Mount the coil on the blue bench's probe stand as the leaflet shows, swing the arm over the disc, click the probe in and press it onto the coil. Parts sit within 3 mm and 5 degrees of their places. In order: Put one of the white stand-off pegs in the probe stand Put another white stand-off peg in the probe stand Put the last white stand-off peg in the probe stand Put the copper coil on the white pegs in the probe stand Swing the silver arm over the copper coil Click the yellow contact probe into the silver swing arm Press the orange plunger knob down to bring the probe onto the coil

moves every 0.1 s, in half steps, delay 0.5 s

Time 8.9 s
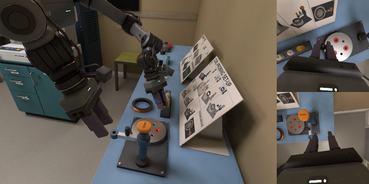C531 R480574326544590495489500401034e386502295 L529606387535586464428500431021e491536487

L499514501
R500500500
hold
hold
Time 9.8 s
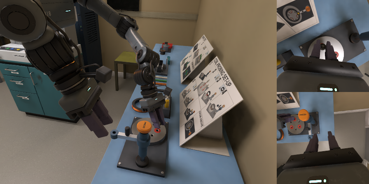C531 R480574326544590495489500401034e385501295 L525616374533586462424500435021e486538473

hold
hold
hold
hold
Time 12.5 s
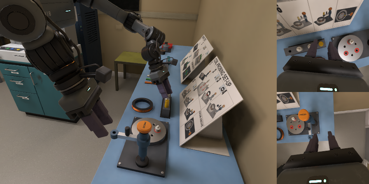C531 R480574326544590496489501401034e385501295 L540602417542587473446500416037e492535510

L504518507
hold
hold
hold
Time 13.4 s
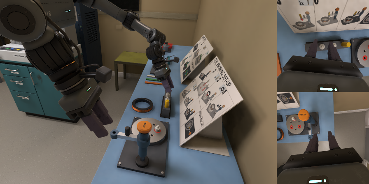C531 R480574326544590495489500401034e385501295 L546608435545586477455500411037e489536522

L500506500
hold
L500500500500500500473
hold
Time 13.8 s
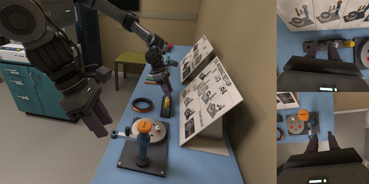C531 R480574326544590495489500401034e385502295 L545615435545587477455500411037e488538521

hold
hold
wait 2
L499496501
L494478500
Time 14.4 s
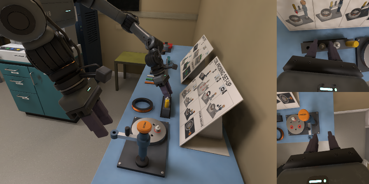C531 R480574326544590495489500401034e385501295 L545617435545586477455500411034e488539521

L486456497
L465442486501502501500
L451442469501506501500
L448460439500512500500
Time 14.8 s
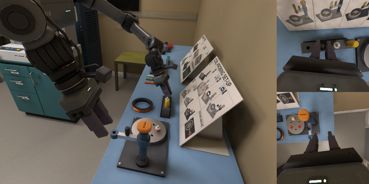C531 R480574326544590495489500401034e385501295 L545617435545587477455500411021e488539521

L451484417500518500500
L455498407500520500500
L458504407500520500500
L458506407500522500500
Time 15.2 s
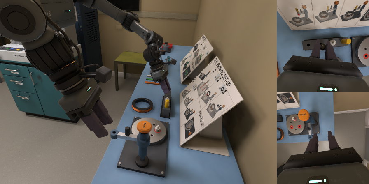C531 R480574326544590496489501401034e385501295 L540607433544587477454500411021e489536522

L460504406500522500500
L460504406500520500500
L458504407500520500500
L455506407500522500500
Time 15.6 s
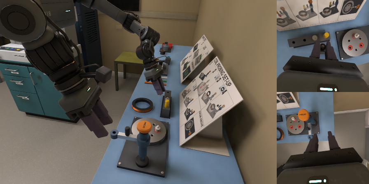C531 R480574326544590495489500401034e385502295 L528604412540587470441500419021e491538508

L458508407499520499500
L460518411499516499500
L461530421500512500500
L473542448500508500500
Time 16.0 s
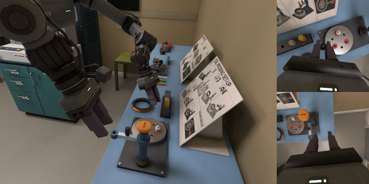C531 R480574326544590495489500401034e385502295 L521605394536587465430500429021e491538492

L488546476
L497532494
L497512500
L500502500
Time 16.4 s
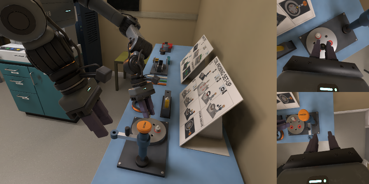C531 R480574326544590495489500401034e385502295 L512608374531587461421501439021e487538475

L501502501
hold
hold
L501512501
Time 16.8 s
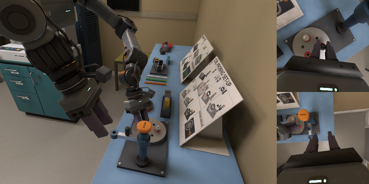C531 R480574326544590495489500401034e385502295 L509616368530587460419501441021e484540472

L503524500
L501526499
L500520500
L501512501
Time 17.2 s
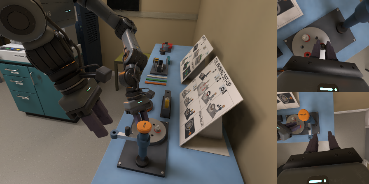C531 R480574326544590495489500401034e385501295 L509616369530587460419500441021e484540472

L501504501
hold
hold
L501502501500500500514
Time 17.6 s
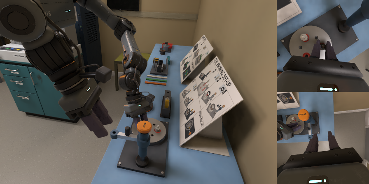C531 R480574326544590495489500401034e385501295 L509621368530587460419500441021e483541471

hold
hold
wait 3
L499486499
L500462500e507496507
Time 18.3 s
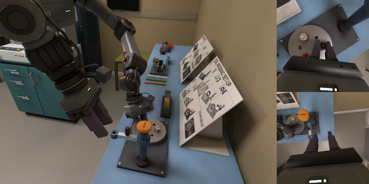C531 R480574326544590495489500401034e385501295 L509621368529587459419500441021e483541471

L508440512
L518426527500498500505
L530428546500492500500
L542446565501486501500
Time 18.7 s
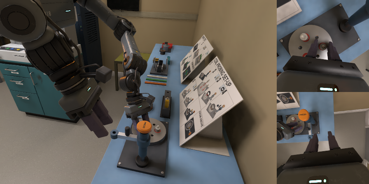C531 R480574326544590495489500401034e385502295 L509621369530587460419500441035e483541471

L551470579501480501500
L556488585501476501497
L555498586500474500500
L555500586500472500500
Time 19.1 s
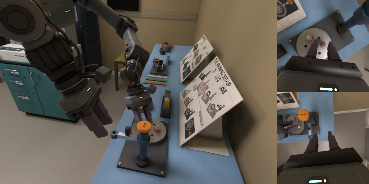C531 R480574326544590495489501401034e385501295 L513606374531586460421500439035e488538478

L555502589501472501500
L556502588501474501500
L556504588500476500500
L552506586500478500500
